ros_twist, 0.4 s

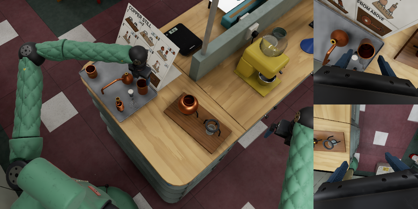R 640 -652 340, 0 0 -100, 0 -100 0, 110. L 742 40 130, 0 0 -100, -9 -100 0, 75. Camera 148 -387 1291, 39 22 -90, 47 -88 -1

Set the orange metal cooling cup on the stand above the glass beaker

right_twist: {linear: {x: -0.001, y: 0.001, z: 0.001}, angular: {x: 0.00, y: 0.00, z: 0.00}}
right_gripper: {position: 0.110}
left_twist: {linear: {x: -0.001, y: -0.002, z: -0.008}, angular: {x: 0.00, y: 0.00, z: 0.01}}
left_gripper: {position: 0.075}
